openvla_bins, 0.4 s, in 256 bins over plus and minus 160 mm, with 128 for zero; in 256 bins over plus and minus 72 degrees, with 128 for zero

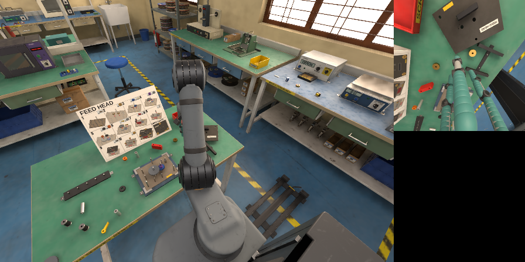R -46 13 907, 0 69 73, 98 -14 13, 52. Base. Camera 762, 0 -69 -72

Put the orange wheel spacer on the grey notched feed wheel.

54 147 115 128 128 128 99 128 128 128
